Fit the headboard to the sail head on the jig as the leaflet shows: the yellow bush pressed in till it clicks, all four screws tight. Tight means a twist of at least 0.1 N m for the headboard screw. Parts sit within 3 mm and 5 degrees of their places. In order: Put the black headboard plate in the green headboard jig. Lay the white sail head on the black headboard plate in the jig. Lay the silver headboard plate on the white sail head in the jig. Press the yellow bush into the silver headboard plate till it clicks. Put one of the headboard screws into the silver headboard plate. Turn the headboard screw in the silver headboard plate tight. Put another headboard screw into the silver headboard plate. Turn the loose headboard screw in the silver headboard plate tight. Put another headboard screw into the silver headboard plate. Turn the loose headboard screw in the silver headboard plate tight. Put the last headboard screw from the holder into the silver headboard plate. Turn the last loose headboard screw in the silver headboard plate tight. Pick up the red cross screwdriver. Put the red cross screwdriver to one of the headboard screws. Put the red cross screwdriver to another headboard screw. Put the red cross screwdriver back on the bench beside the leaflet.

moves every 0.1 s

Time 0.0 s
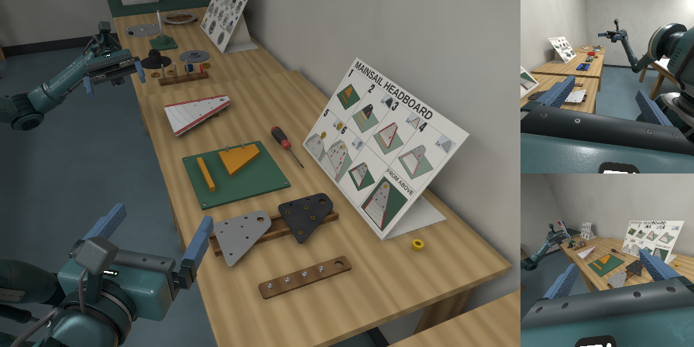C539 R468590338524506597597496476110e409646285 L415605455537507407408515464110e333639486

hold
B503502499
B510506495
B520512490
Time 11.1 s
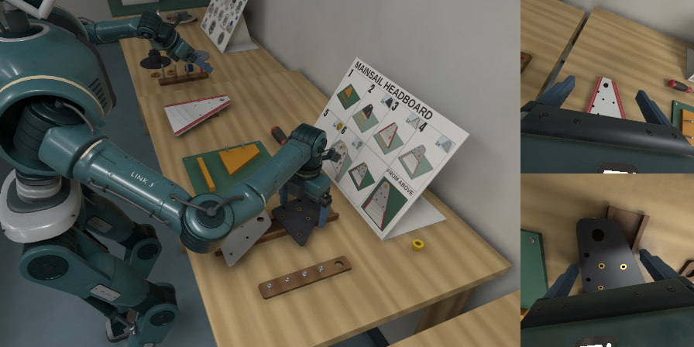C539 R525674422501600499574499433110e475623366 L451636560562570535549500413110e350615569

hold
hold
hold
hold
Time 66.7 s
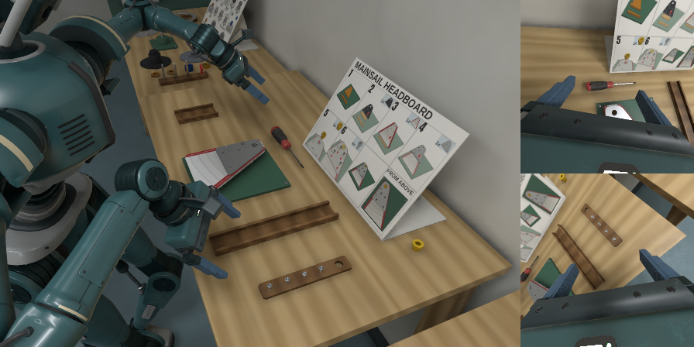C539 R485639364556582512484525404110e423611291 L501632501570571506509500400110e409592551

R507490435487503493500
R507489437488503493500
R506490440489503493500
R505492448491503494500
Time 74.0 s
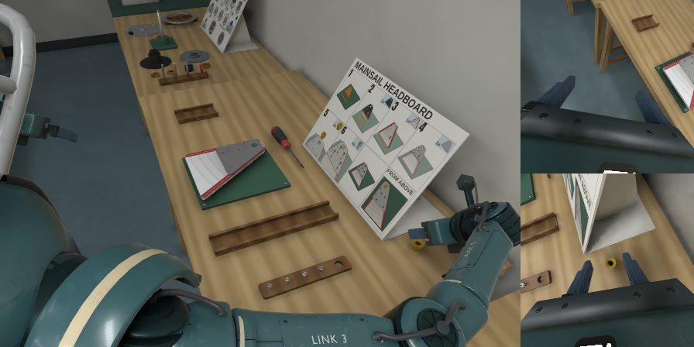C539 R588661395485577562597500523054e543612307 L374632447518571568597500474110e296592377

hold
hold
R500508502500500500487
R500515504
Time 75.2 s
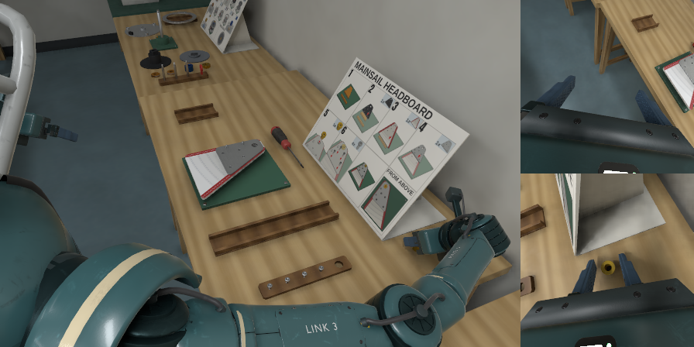C539 R587672399485577562597500523041e541616315 L374632447518571568597500474110e296592377

hold
R500500500500500500460
R500500500
hold
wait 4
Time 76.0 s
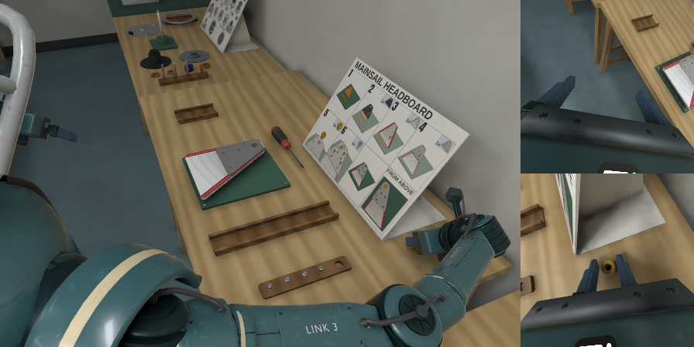C539 R587672398485577562597500523027e541616315 L374632447518571568597500474110e296592377

hold
hold
hold
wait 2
R500490500
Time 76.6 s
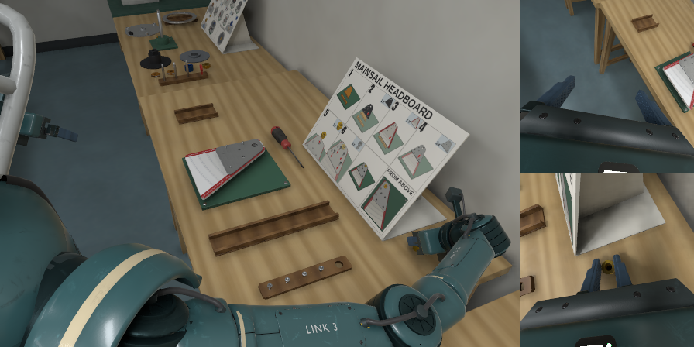C539 R587671398485577562597500523023e541616315 L374632447518571568597500474110e296592377

R499480499
R494471497500503500500
R488467495500506500500
R480470490501509500500
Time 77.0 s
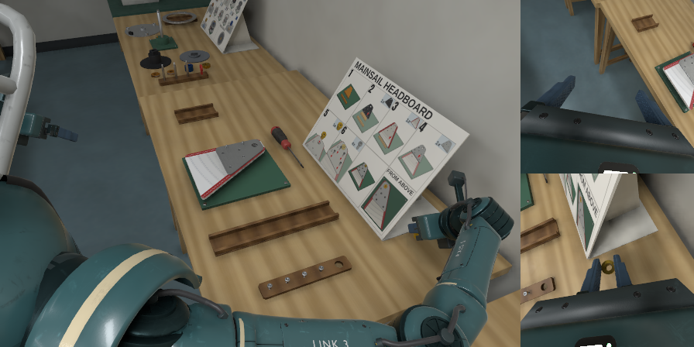C539 R584658397490577564599499517023e544612304 L374632447518571568597500474110e296592377

R474476488502512500500
R469479486502514500500
R463478484502516500500
R458477482502518501500
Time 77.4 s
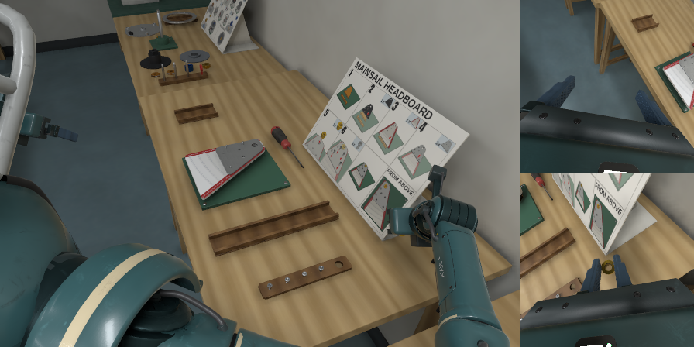C539 R570649390506574566600498493023e545603283 L374632447518571568597500474110e296592377

R456477480502519501500
R457477480502520501500
R459477481502520501500
R462478482502518500500
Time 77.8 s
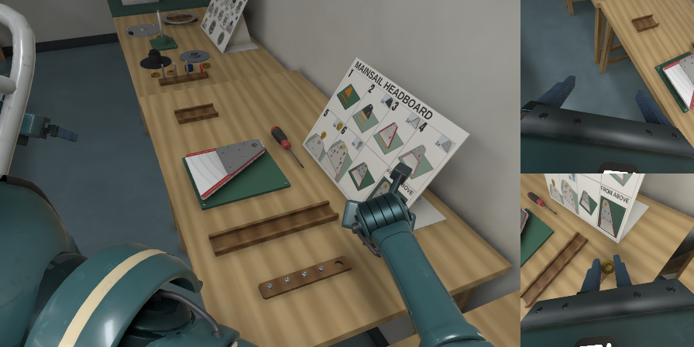C539 R552638381525572565593499464023e543594271 L374632447518571568597500474110e296592377

R469482484501515500500
R475485487501513500500
R481489491501510500500
R486492494501507500500
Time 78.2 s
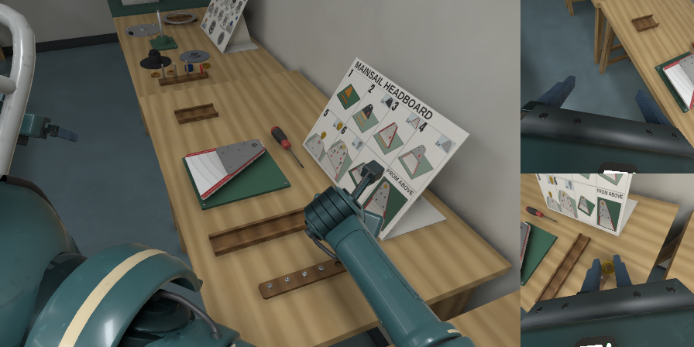C539 R542632375537570561586500449023e542592270 L374632447518571568597500474110e296592377

R493496497
hold
hold
hold
B501501499
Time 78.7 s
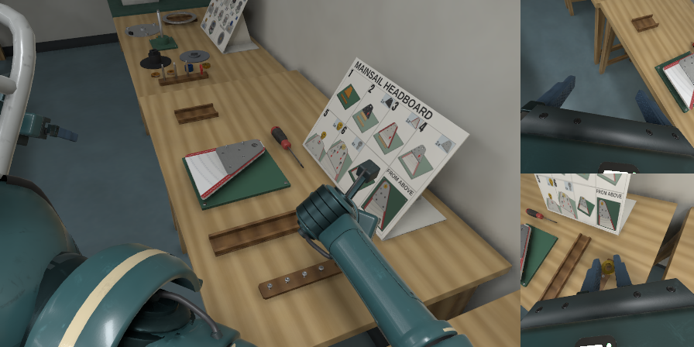C539 R540632375537570560585500447023e543592270 L374632447518571568597500474110e296592377

B502504497
B503507494
B505509492
B507512489
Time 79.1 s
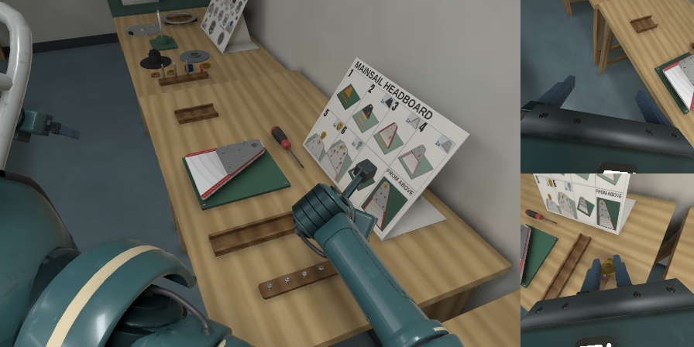C539 R539632375539570560584500446023e540592270 L374632451520571568596500472110e295592382

B509515487
B510517485
B511519483
B512522480
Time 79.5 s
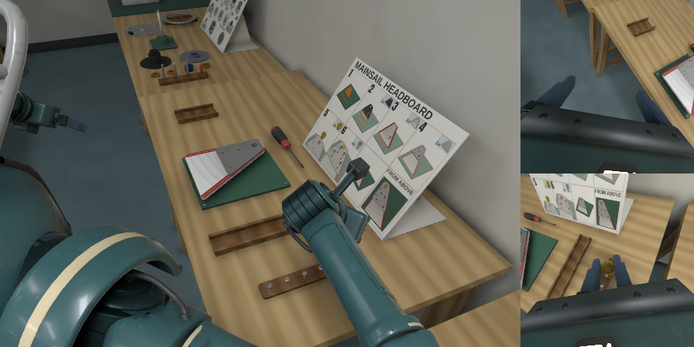C539 R537632376542570558581500442023e533592271 L376632460523571566595500468110e293592394

B513524478
B515526477
B516528475
B517530473
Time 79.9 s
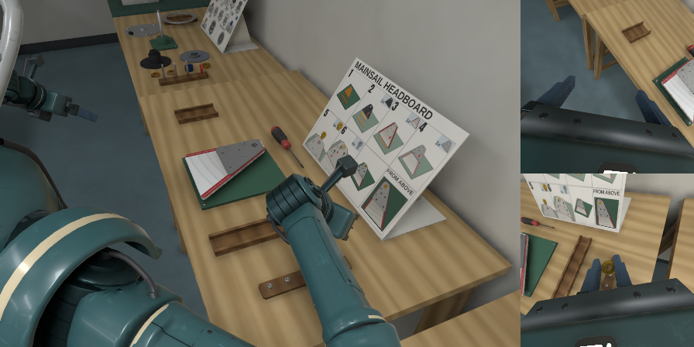C539 R534632378546570554577500436023e523592273 L379632473528571564592500461110e292592413

B518532471
B519533470
B520534469
B520535468
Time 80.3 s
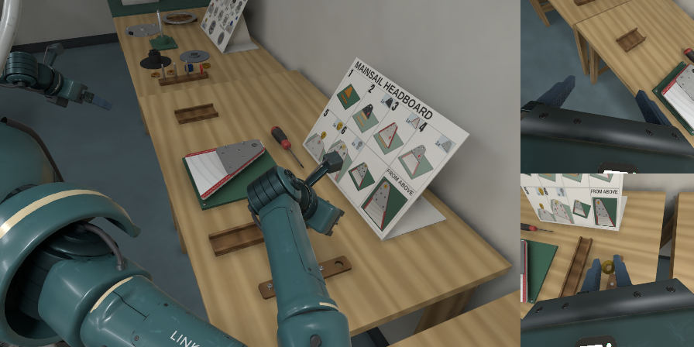C539 R530632380551570550570500429023e509592277 L385632490534571562588500452110e293592437

B521537467
B522537467
B522538466
B522538465
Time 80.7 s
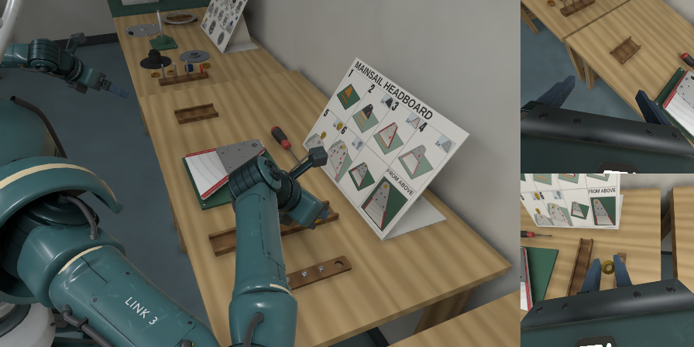C539 R526632383555570544562500422023e495592282 L393632507540571558582500443110e296592464

B522539465
B523539465
B523538465
B522538466
